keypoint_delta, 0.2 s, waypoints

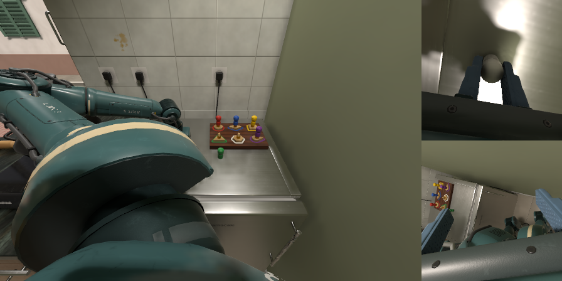R 255 -111 -213, 37 74 56, 44 40 -81, 110. L -133 434 481, 0 98 18, 100 0 5, 25. Base. Head 60 38. Camera 468, 0 62 79, 100 0 0

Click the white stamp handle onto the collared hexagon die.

R501499501498503499498501497 L541476513475501500525500502 B500500500 E497500
